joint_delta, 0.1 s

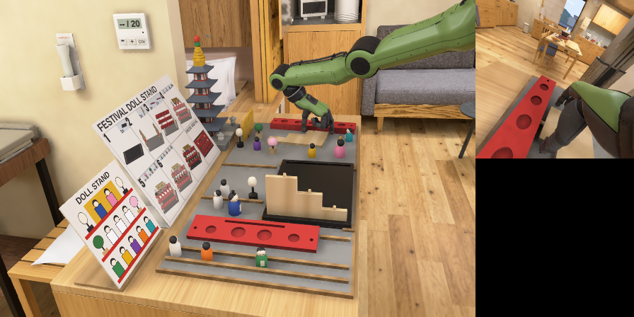R joints 56 32 17 -112 167, 441 -509 31, -5 -15 -99, -96 28 1, 53, tips 15 0 125, 15 93 126, 6 44 74, -10 40 65. Torso joints 785. Base. Camera 532 815 592, 13 -89 -45, -99 -11 -7

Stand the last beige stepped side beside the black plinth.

R498498493514501499t500501500i500499500m500500500r500500501 B500500500
